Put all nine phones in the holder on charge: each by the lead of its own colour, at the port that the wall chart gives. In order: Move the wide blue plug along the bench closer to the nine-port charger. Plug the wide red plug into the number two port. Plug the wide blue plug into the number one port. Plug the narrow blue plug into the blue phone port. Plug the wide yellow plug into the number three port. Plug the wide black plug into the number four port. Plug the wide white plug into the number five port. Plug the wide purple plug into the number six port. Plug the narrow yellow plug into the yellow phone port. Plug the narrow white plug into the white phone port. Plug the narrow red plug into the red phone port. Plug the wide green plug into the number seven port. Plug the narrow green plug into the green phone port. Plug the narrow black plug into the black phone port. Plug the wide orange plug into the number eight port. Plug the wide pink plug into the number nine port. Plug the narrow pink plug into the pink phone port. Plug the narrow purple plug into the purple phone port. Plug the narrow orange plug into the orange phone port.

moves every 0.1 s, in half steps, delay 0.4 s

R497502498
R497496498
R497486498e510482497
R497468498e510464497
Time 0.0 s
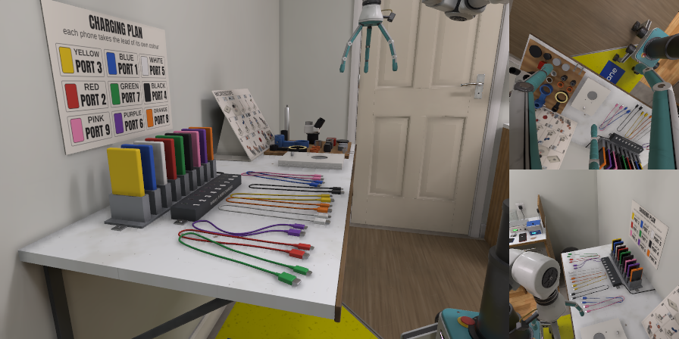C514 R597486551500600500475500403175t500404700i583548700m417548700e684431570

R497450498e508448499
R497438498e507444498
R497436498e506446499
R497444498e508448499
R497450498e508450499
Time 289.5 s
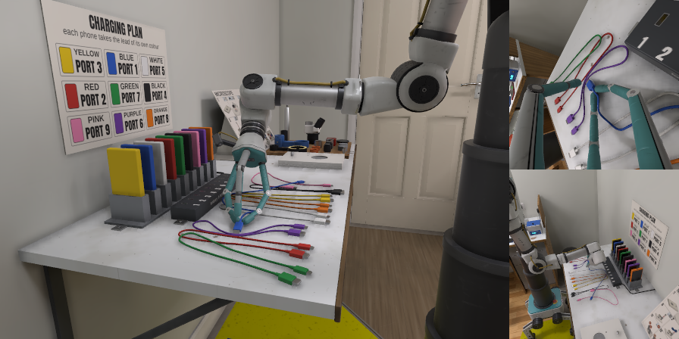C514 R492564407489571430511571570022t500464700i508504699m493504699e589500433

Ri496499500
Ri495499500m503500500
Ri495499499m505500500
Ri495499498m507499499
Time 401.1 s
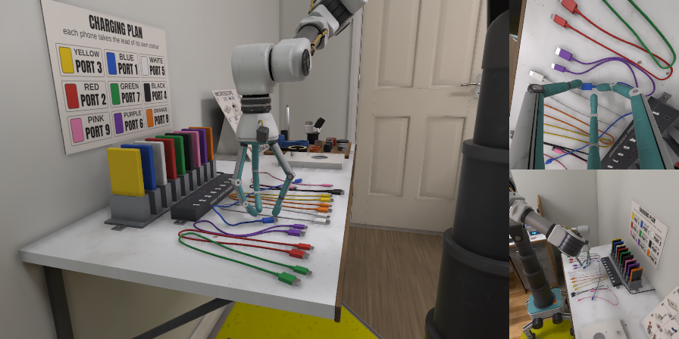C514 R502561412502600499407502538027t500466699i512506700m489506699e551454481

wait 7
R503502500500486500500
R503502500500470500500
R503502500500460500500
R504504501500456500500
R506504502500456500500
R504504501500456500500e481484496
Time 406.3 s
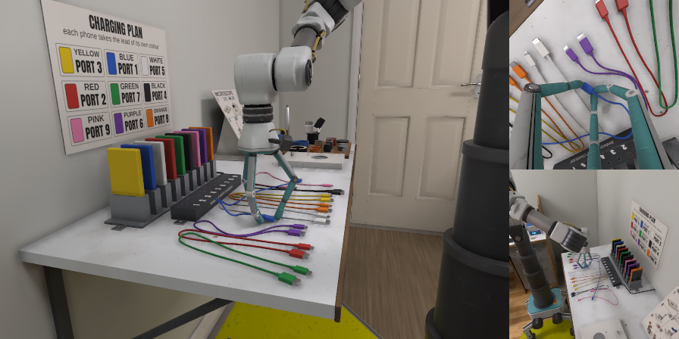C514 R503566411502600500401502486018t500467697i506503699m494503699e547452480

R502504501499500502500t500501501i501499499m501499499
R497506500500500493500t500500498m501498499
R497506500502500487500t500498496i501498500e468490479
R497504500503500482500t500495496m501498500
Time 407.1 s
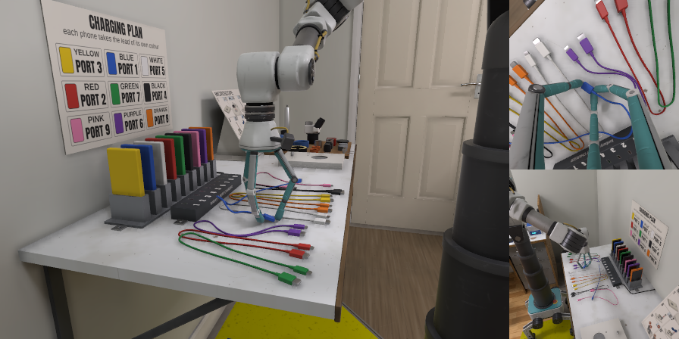C514 R503565411505600501401505486020t500464698i507502699m495502699e546451479

R494500498504500475500m499501500
R496500499504500475500
R496500499504500475500
R497500500504500475500
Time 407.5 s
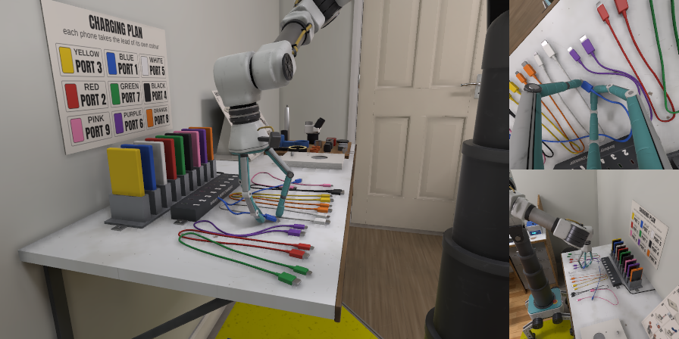C514 R503565412520598503403520487018t500466699i506503700m495503699e540449474

R496502499504500475500
R496502499504500475500
R496504499504498475500
R497502500504498475500
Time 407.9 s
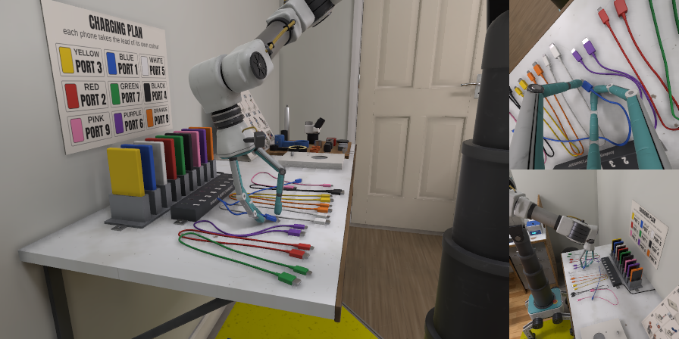C514 R503565411532594504406533487018t500466699i506503700m494503699e534450467

R497504500504500475500
R497504500504500475500
R496504499504500475500
R496504499504500475500
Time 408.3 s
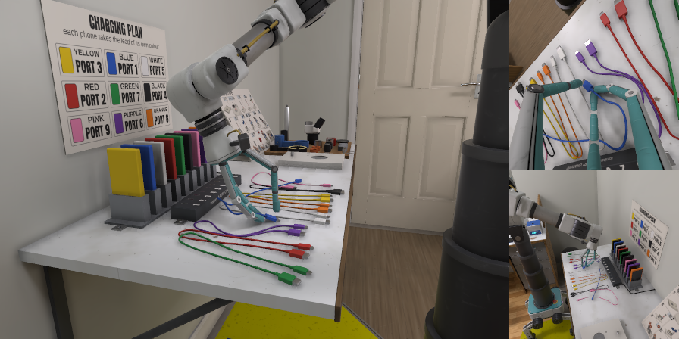C514 R502564411546588506413547488018t500466699i506503700m494503699e530451458

R497504500505500476500
R499504502506500479500
R499502502503498482500
R500502500502498487500
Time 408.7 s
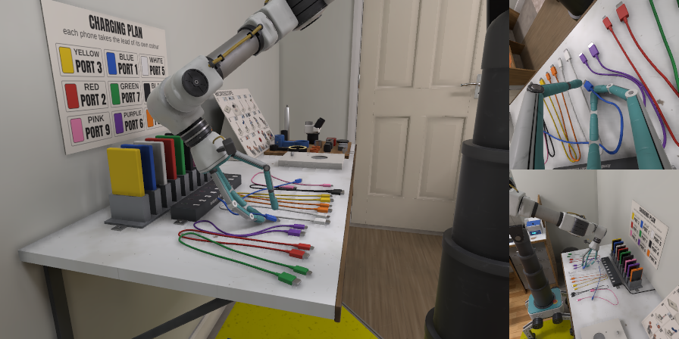C514 R502564411561579508422561489018t500466699i506503700m494503699e526455446

R503500500502500491500
R504500501
R506500502501500498500
hold
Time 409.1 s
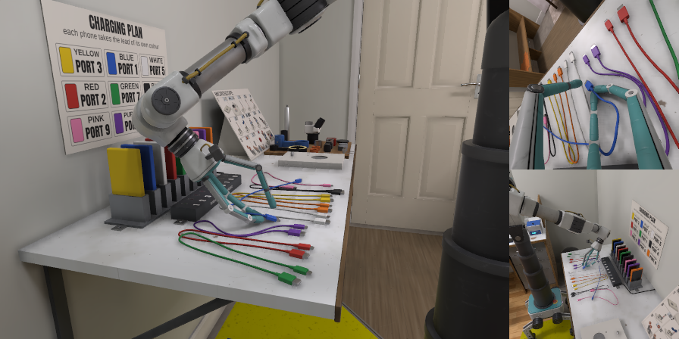C514 R502565411568572509428569490018t500466699i506503700m494503699e524458431

hold
hold
hold
hold
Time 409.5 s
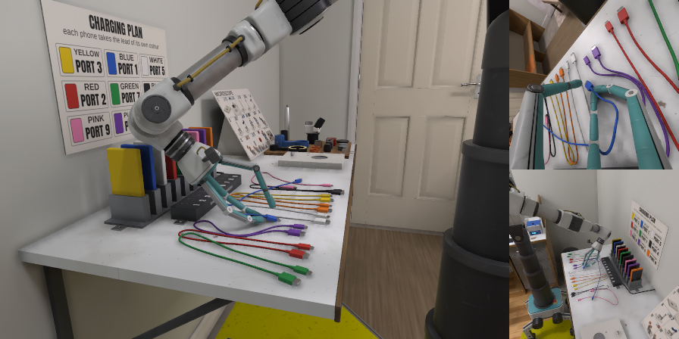C514 R502565411570571510430571490018t500466699i506503700m494503699e524459427

R508498503
R509496502
hold
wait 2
Rt500514501
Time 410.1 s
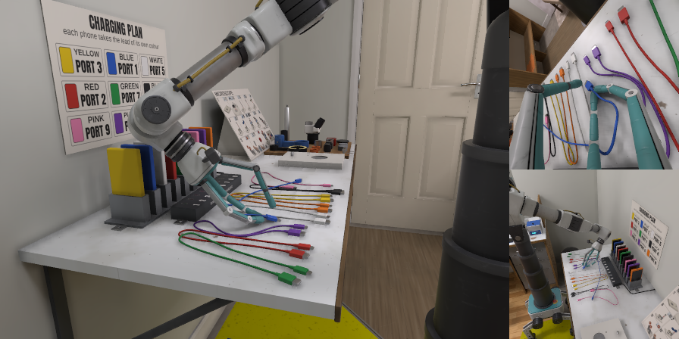C514 R502565411570571510430571490018t500466699i506503700m494503699e524459427

Rt500512502
Rt500513501
Rt500512499
hold
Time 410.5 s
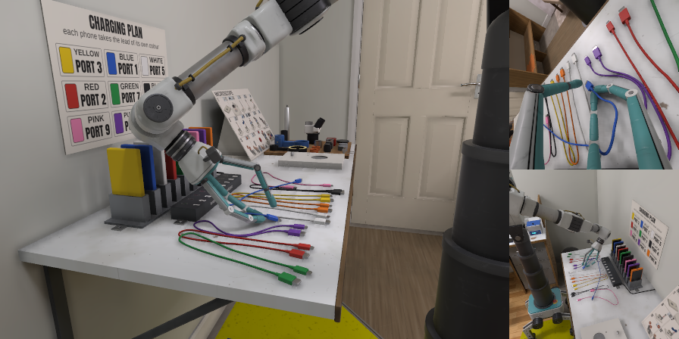C514 R502564411570571510430571490018t500467699i506503700m494503699e524459428

hold
hold
Rt500501500
Rt500502500
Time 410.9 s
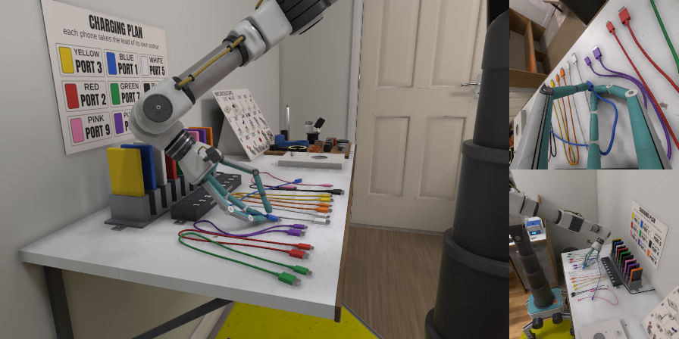C514 R502564411570571510430571490005t500487700i506503700m494503699e524459428

hold
hold
Rt500502499
hold
Rt500501499
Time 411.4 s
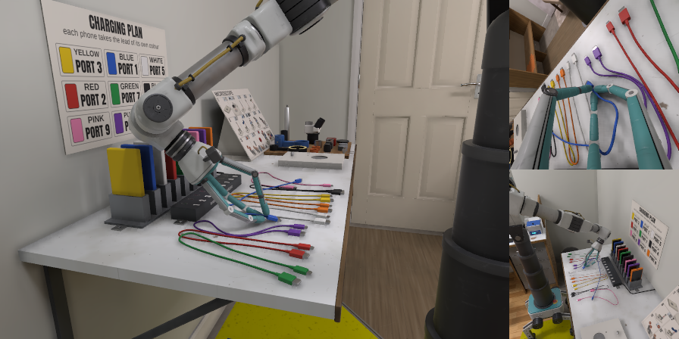C514 R502564411570571510430571490003t500489700i506504700m494503700e524459428

R506496502t500500499m501499500
R508494503
R508492503t500499500
R509492502t500499501
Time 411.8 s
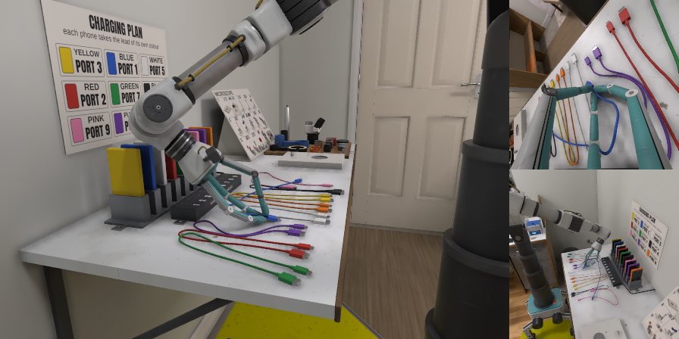C514 R502564411570571510430571490003t500490699i506504700m494504700e524459428

R509492502m502499499
R509492502m501499500
Rt500501500m501500500
Rm499500500
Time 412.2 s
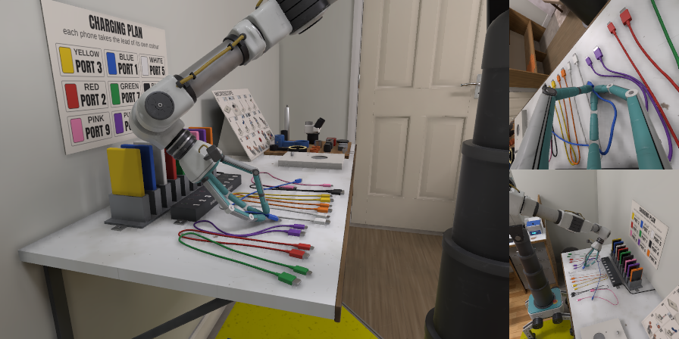C514 R503563411570571510430571490004t500488699i506503700m494503700e524458430

hold
hold
hold
hold
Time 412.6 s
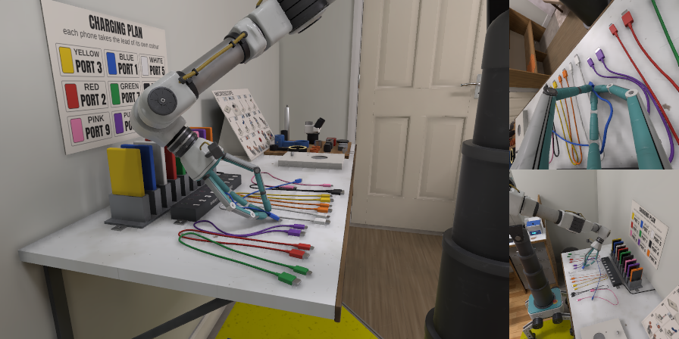C514 R503562411570571510430571490003t500489700i506503700m495503700e524458433

R503500502
hold
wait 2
Rt500502500
hold
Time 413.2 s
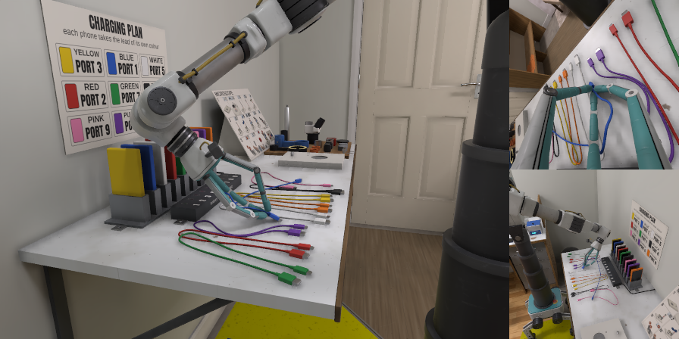C514 R503562411570571510430571490004t500489700i506503700m494503700e524458432

Rt500503500
Rt500503500i499499499
Rt500504499i498498499
Rt500504499m501500500
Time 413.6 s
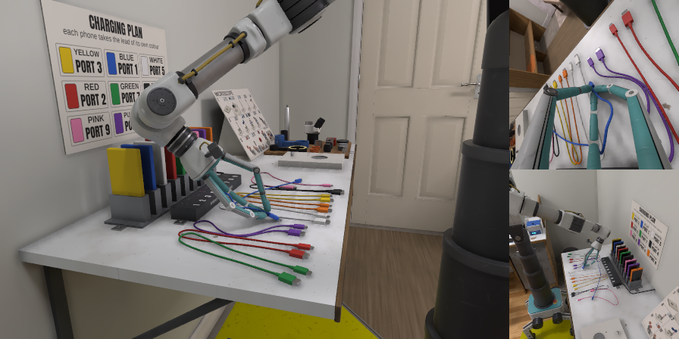C514 R503562411570571510430571490003t500490700i506504700m494503700e524458432

Rt500504498i498496498
R504500501t500503498i497495498
Ri497494498m502500500
Ri497493498m503500499
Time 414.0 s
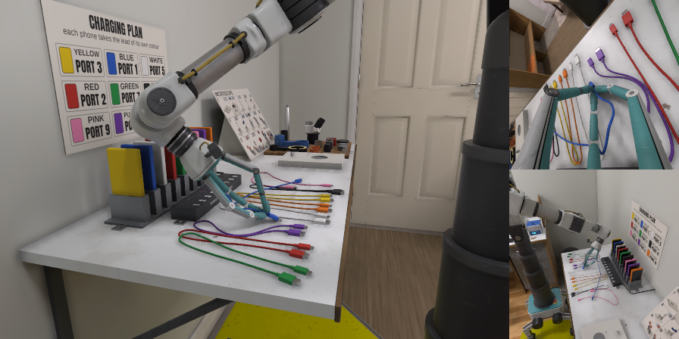C514 R503562411570571510430571490002t500492700i506504700m494503700e524458432

Rt500502499
Ri497493499m502499499
hold
R504498501
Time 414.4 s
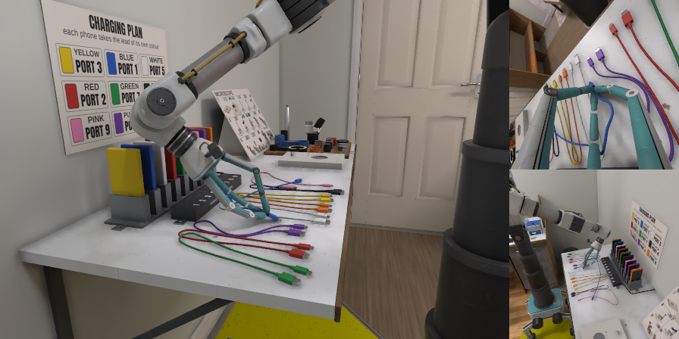C514 R503562411570571510430571490002t500491699i506503699m495504700e524458432

R504494501
R503490502500500503500
R506488505500502510500e497478540
R509486504500506520500
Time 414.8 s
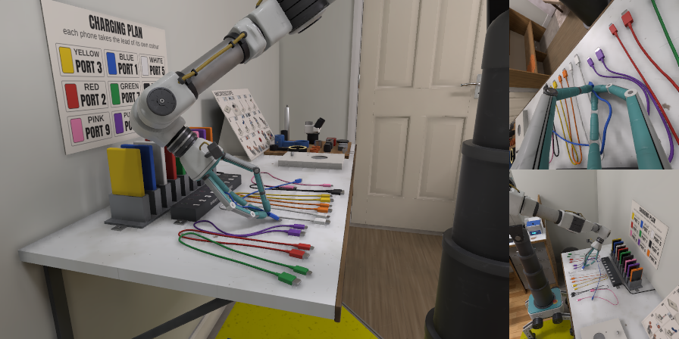C514 R503562411570571510430571490002t500489699i506501700m496503699e524458432

R514484505497510530500
R516484505497512538500
R518484506497514540500
R519486504496514542500
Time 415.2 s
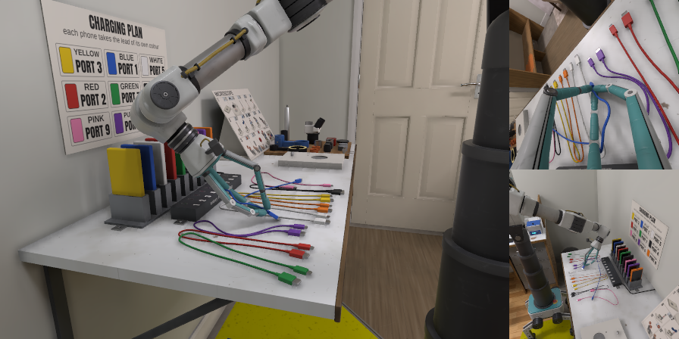C514 R503560411565576509425565492001t500489699i506501700m496503699e524454440

R516486505496514542500
R518488503496514542500e543474582
R518488503497514540500
R518490503497514540500
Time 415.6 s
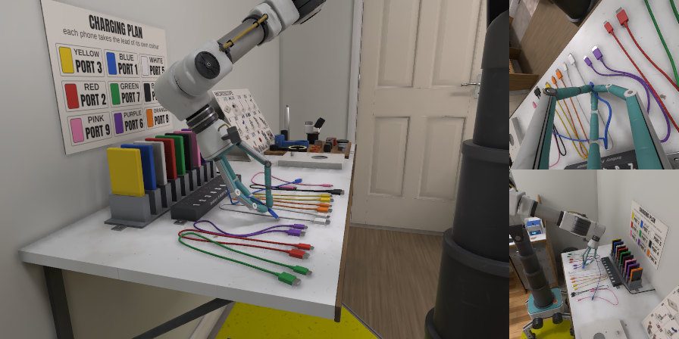C514 R504559412548588505412548497001t500489699i506501700m496503699e530448462

R518490503496512542500
R518492503498512543500
R518492503498512543500
R519492502498514543500
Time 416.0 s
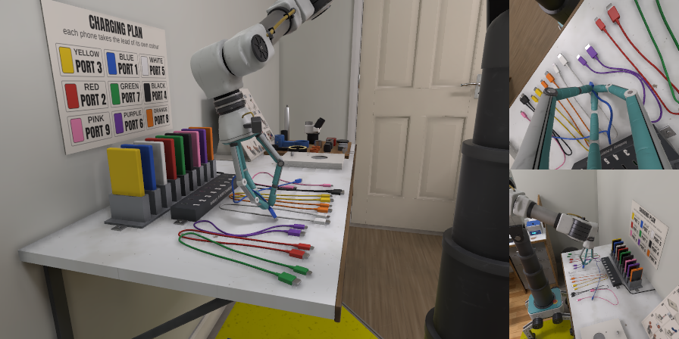C514 R505557412522598500403522505001t500489699i506501700m496503699e538444476

R519494502496514542500
R518492503498512543500
R516494502498512543500e565528526
R516494502497512540500
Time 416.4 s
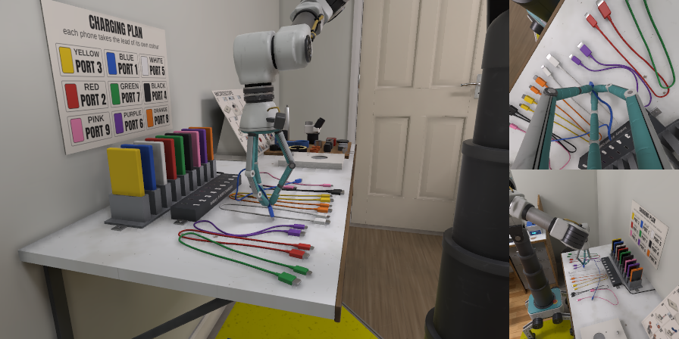C514 R506556412497600499401497512001t500489699i506501700m496503699e550446485

R512496501498508529500
R507498500
hold
hold
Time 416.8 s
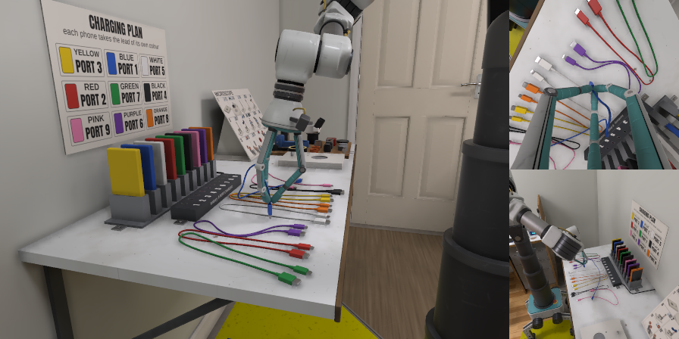C514 R507554413473596498405474519001t500489699i506501700m496503699e562450491

hold
hold
hold
R502502501
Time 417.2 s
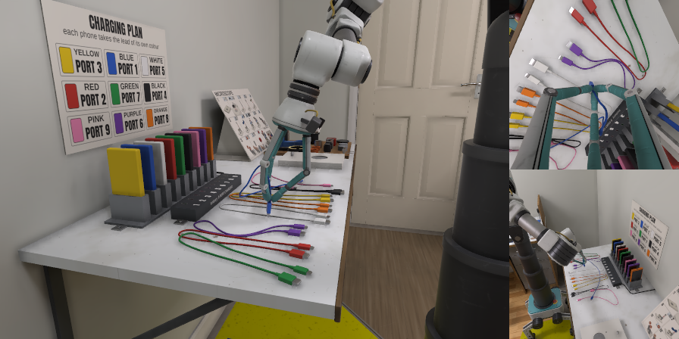C514 R507554413469595499407470520001t500489699i506501700m496503699e565452491

hold
hold
R493508502496512492500
R486514505493522482500
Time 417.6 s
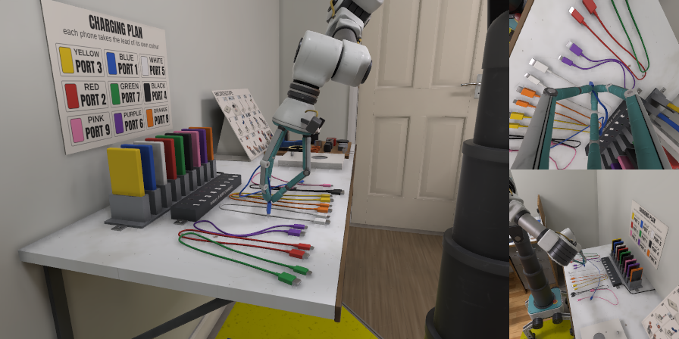C514 R507554413469595499407470520001t500489699i506501700m496503699e565452491

R486518505493524482500
R492516504495518486500
R499514502
R502512501
hold
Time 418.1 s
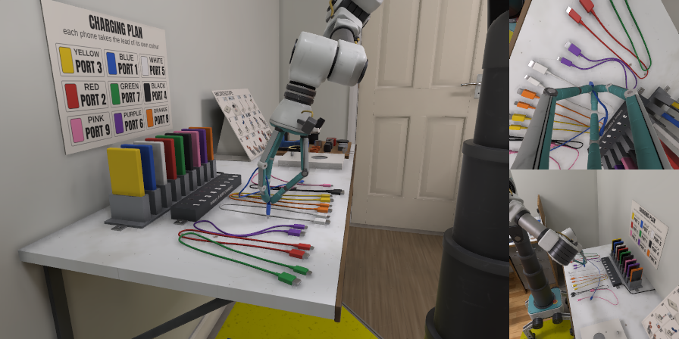C514 R505556413476597499407477529001t500489699i506501700m496503699e562452490

hold
hold
hold
R504510501
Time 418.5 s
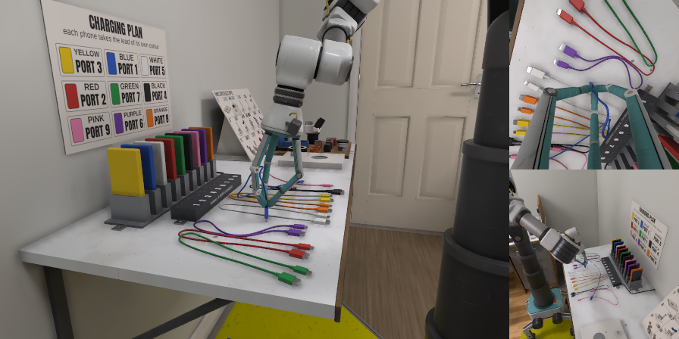C514 R505557413478598499408480533001t500490699i506501700m496504699e562453489

R504512501
hold
R503512502
Rt500501501i499503500m498498501
Rt500502502i499506500m497497501
Ri498507499m496496501
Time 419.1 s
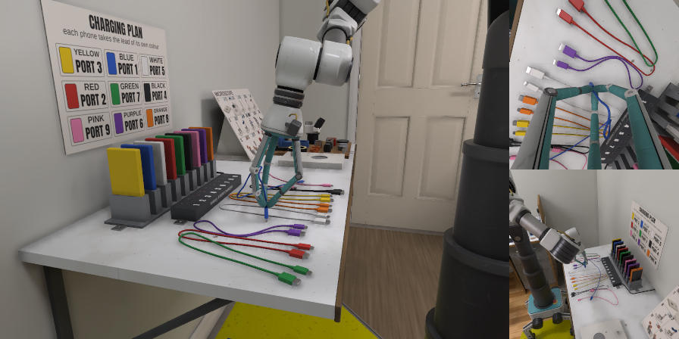C514 R505558413478598499408480533002t500491699i506501700m496504699e562453489

Rt500503501i497505499m495495502
Rt500503500i500499500m493493502
R505504504t500503498i501496500m493491501
R503492502501504498500
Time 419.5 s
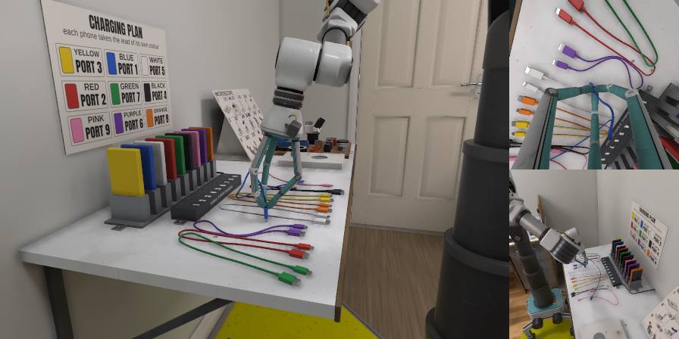C514 R505558413478598499408480533003t500491700i506506700m496505699e562453489

R499484502500514500500
R490480500500526500500t500500499i500498500m504503499e486500492
R484482501502538501500e484506485
R480488500502544501500e480512480
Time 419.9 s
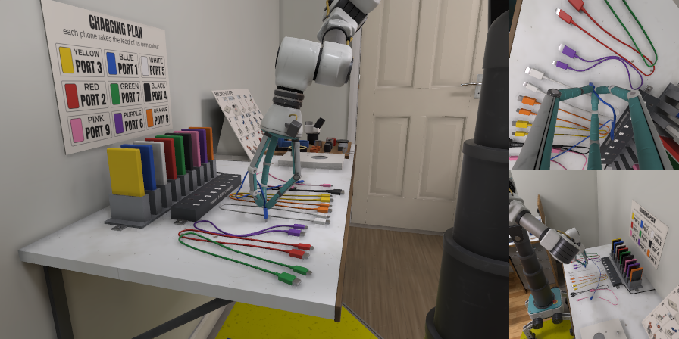C514 R505557413478598499408480533003t500491701i506505699m494503700e562453489

R479492502502546501500
R479494502500546503500
R480494500502546501500
R480494500503546502500
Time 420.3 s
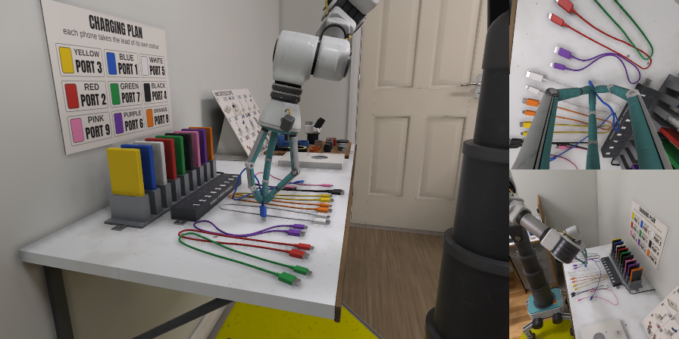C514 R502554413479598503416480551003t500492699i507504700m493502700e560454487

R478492499503546502500e477516470
R479494502503546502500e479516472
R477492500500546503500e479514472
R479494502500546503500e480516470
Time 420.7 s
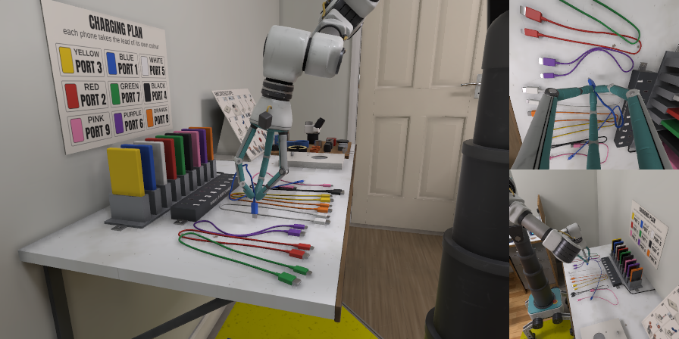C514 R498553414480597510433479571003t500492699i507504700m493502700e558458483

R477494500500546503500
R477494500502546501500
R477494500502546501500
R477494500502546501500
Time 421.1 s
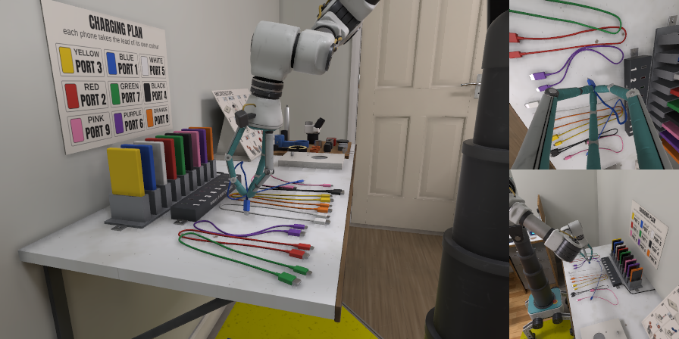C514 R494551414483597516456478587003t500492699i507504700m493502700e555460479

R479494502503546502500
R478494503503546502500e477510468
R479492502503546502500e474508468
R476492502500546503500
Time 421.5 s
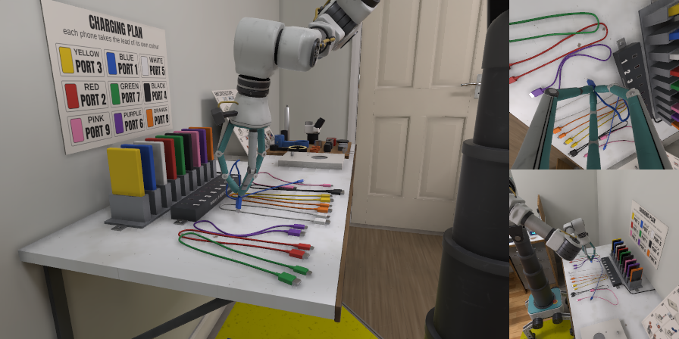C514 R491550414487597521478477595003t500492699i507504700m493502700e552464474

R477494500500546503500
R478494503502546501500
R479494502502546501500
R476492502502544501500e490524453
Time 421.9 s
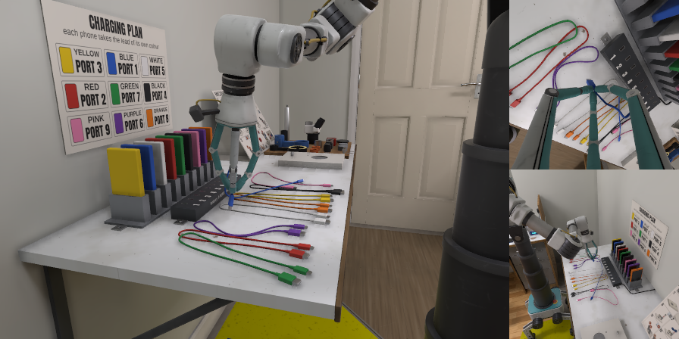C514 R487549415492596525505475597003t500492699i507504700m493502700e549465468

R474492501502544504500e505548436
R476494502502546504500e519568417
R482496504502540501500e521566416
R492498504502526501500e513540440
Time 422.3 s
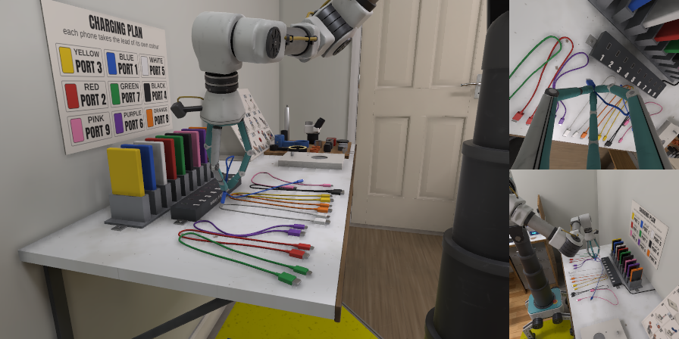C514 R482547415499596527535475590003t500492699i507504700m493502700e546468463

hold
hold
hold
hold
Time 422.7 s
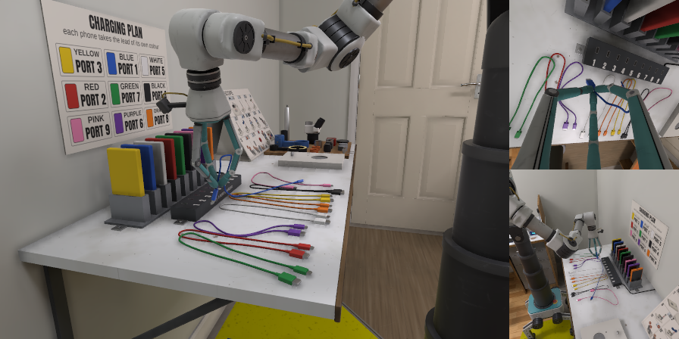C514 R479546415505596527554475580003t500492699i507504700m493502700e550479450

R502502501500500500500
hold
hold
hold
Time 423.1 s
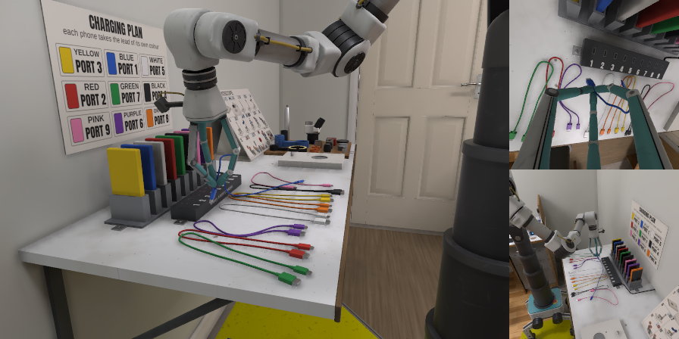C514 R479546416505596527556475579003t500492699i507504700m493502700e551479450

hold
R510514500504500485500
R517528498507498470500
R521538496508498459500
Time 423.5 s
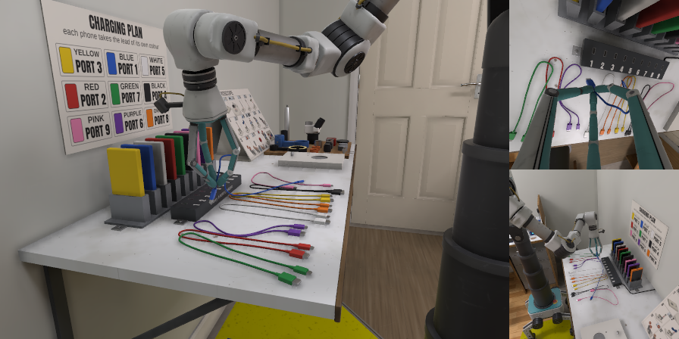C514 R479546416505596527556474579003t500492699i507504700m493502700e551479450

R522538497508498459500
R518532499506498469500
R513526500504500481500
R509520502502500494500
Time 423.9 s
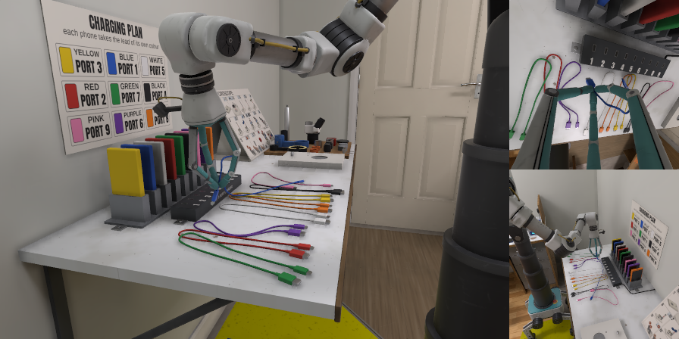C514 R481550415518594530551465578003t500492699i507504700m493502700e546478444

R506516502500500500500
R505514504495500506500
R504510505491502508500
R505508506489502512500
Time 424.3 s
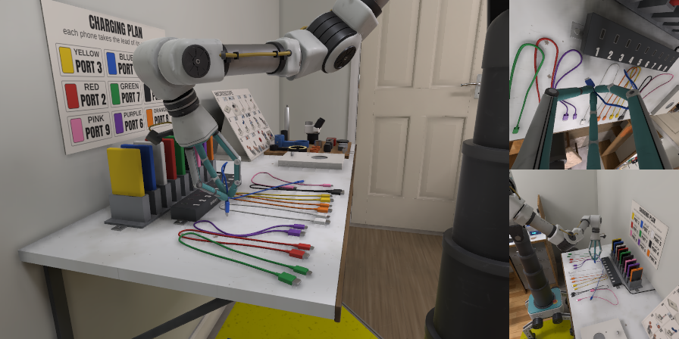C514 R484554415531589533545455577003t500492699i507504700m493502700e542477437

R508506506488502513500
R508506506486502515500m501500500e527510538
R510506507485502516500e530510543
R508506506484502518500e535510544
